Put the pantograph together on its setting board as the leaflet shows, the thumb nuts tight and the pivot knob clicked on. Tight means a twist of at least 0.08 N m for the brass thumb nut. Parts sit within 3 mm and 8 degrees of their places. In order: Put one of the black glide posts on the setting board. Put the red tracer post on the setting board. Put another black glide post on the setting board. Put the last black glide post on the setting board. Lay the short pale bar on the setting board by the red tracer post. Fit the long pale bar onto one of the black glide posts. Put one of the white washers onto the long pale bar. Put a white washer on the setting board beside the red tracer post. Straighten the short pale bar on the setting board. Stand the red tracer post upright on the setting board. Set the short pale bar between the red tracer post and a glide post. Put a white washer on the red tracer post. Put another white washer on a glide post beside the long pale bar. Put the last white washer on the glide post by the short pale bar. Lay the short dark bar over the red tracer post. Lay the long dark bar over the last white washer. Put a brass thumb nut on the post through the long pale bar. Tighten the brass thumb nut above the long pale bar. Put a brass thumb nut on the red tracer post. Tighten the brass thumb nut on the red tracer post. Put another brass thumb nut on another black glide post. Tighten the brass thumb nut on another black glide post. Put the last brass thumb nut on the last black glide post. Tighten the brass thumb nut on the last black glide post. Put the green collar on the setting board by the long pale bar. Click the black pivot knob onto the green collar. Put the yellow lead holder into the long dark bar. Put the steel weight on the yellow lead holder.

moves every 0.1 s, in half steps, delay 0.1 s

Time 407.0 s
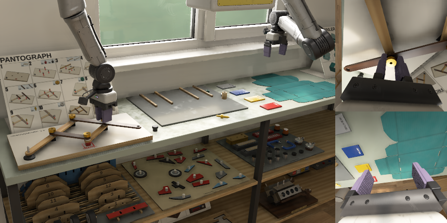C522 R638606707501600502585498552094e657574628 L446634560500600500440500580023e425509546

L504500500500610500500
L502502500500610498500
L502502498498608498500
L500500498498608500500
L502500496500610500500
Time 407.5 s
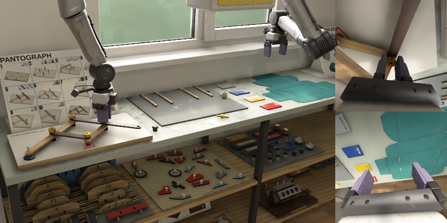C522 R638606707501600502585498552094e657574628 L446634559500600499533501594023e425510546

L500500496500610500500
L500502496500608500500
L498502498500608500500
L498502498500610500500
L500502500500610500500
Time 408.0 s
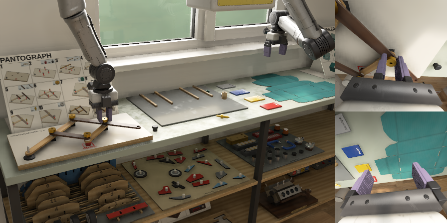C522 R638606707501600502585498552094e657574628 L446634559500600501597500524023e425510546

L500502500500608502500
L500500500500608502500
L500502500500602500514
L500502500498566500509
hold
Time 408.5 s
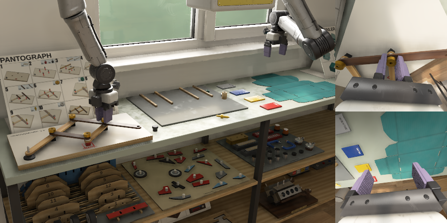C522 R638606707501600502585498552094e657574628 L445634559500600500581501442025e425510546

L500500500500504500500
hold
hold
hold
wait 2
L500500500500456500500
